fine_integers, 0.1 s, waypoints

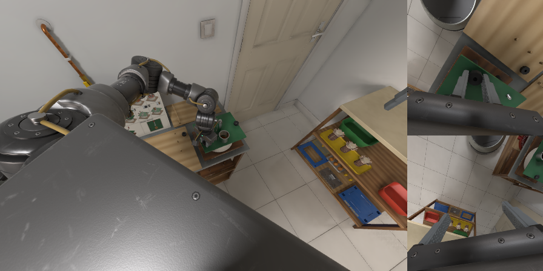R 577 -290 537, 0 0 -100, 0 100 0, 110. L 420 222 130, 0 0 -100, 22 98 0, 28. Base. Head 32 59. Camera 108 36 814, 43 27 -86, 53 -85 0
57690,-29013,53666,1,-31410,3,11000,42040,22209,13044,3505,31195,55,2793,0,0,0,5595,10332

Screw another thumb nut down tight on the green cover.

57663,-28998,53697,0,-31412,1,11000,41975,22118,12972,8366,30268,2,1845,30,13,-2,5580,10329
